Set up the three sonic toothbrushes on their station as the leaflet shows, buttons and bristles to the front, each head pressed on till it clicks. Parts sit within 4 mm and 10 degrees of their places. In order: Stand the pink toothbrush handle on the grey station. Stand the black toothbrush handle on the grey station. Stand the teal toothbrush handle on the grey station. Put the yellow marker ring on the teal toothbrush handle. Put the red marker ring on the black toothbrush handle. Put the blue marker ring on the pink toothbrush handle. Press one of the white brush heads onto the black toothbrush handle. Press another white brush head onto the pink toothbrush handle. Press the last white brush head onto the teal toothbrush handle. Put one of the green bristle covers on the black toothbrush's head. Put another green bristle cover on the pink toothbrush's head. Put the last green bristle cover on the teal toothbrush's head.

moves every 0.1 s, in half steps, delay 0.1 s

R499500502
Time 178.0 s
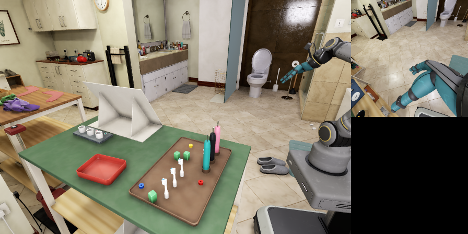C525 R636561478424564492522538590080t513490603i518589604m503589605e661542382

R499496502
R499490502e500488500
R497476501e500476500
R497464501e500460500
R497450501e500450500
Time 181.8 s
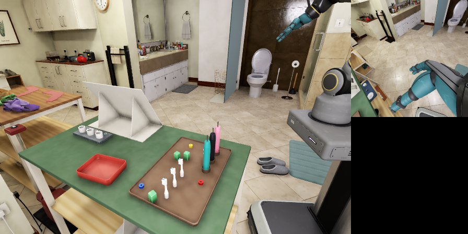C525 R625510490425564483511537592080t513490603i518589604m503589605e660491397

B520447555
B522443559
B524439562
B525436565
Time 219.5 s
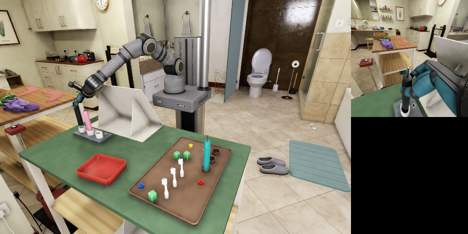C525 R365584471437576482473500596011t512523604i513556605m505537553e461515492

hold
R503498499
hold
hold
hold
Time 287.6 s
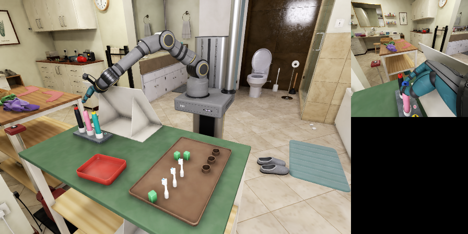C525 R383574460432570477467500594006t513525604i514550606m506537556e484511488

R493512505
hold
R500502500
hold
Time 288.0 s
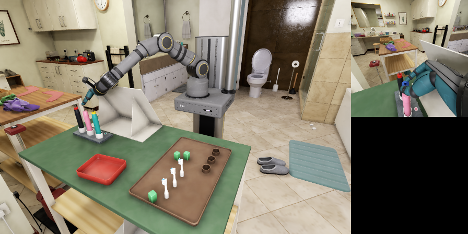C525 R381577462432569477468500595006t513525604i514550606m506537556e483513487

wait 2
R498500499505500496500
R496500500509500491500
R494500499513500489500
R494500499514500487500
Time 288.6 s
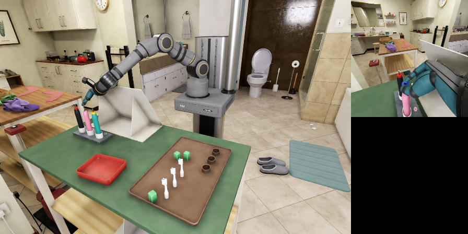C525 R381578462433571478467499595006t513525604i514550606m506537556e482514487

R496504500
R498508499
R500512500
R500514500
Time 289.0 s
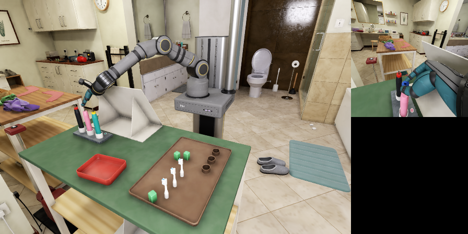C525 R381578462437576482467495594006t513525604i514550606m506537556e481516487

R500520500
R500524500
R500528500
R500528500
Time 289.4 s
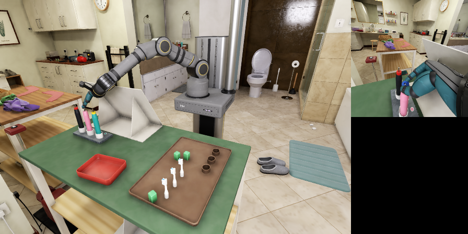C525 R381581462437576482467495594006t513525604i514550606m506537556e480518486

R500524500
R500516500
R500508500
hold
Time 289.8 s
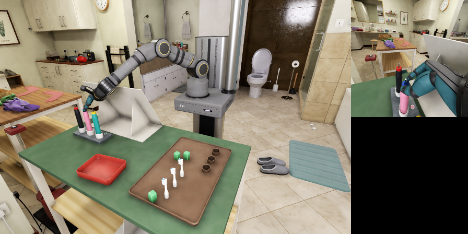C525 R381586462437576482467495594006t513525604i514550606m506537556e479519486

hold
hold
Rt501502499i500497499
Rt500499500i500499500
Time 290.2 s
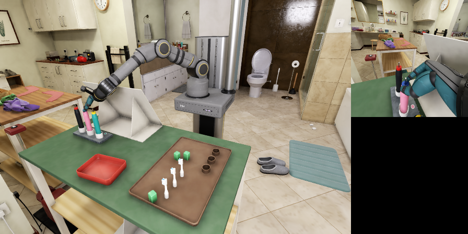C525 R381586462437576482467495594006t513525604i514550606m506537556e479520486

Ri500501500
Rt500499500i500502500
Rt500498500i500503500
Rt500497500i500503500
Rt500493500i500509499m500500502
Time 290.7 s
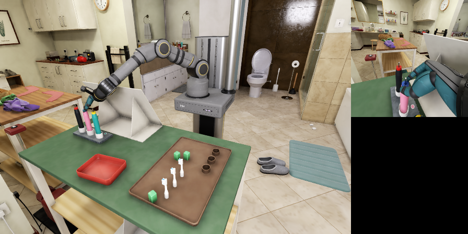C525 R381586462437576482467495594009t513523604i513552606m506537556e479520486

Rt499495500m500499503
Rt499497500m500499503
Ri499502500m499499504
R502494501
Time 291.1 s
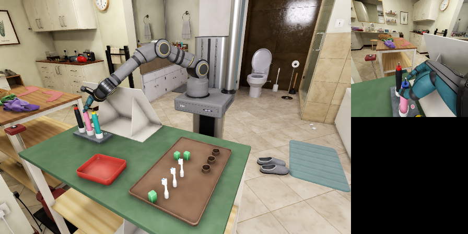C525 R381586462437576482467495594018t513518604i513560605m506537559e479520486

R504486502m500500503
R513466498
R528440490
R546420473
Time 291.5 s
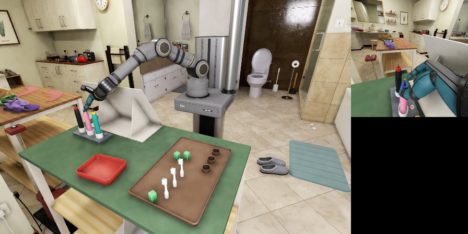C525 R381584462437576482467495594018t512518604i513561605m505536562e480518486

R564408453
R576410434501494498500
R582416424501484498500
R585430418501472498500
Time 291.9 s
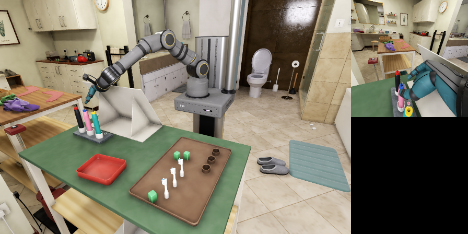C525 R390571456437576482466495594018t512518604i512561605m506536562e487509487

R583444422501462498500
R578458426500456496500
R569468435500454496500
R564476441502452496500
